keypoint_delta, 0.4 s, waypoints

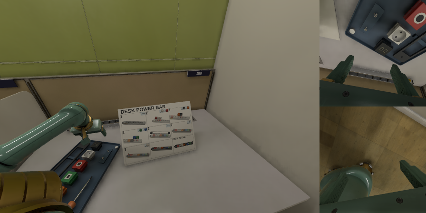R 397 659 -81, 0 100 0, 80 0 -60, 110. L -339 405 424, -10 90 42, -97 0 -23, 78. Base. Head 37 29. Camera 1300, 0 48 88, 100 0 0

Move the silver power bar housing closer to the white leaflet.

R500500500 L431556598490477537489476538 B500500500
